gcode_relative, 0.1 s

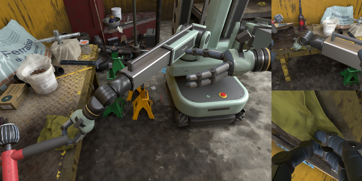R 574 -810 480, 26 -72 -64, 55 66 -52, 0, tips 0 -3 146, 12 5 148, -12 -1 146. L 540 -370 759, -27 -95 -18, -96 28 0, 126, tips 0 75 145, 12 -74 147, -12 -74 147. Camera 916 -546 1024, -73 3 -68, 8 100 -4

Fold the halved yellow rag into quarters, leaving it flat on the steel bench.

T1 G91 G1 X1.2 Y0.7 Z-0.8 A0.0 B0.0 C0.0 S0.6
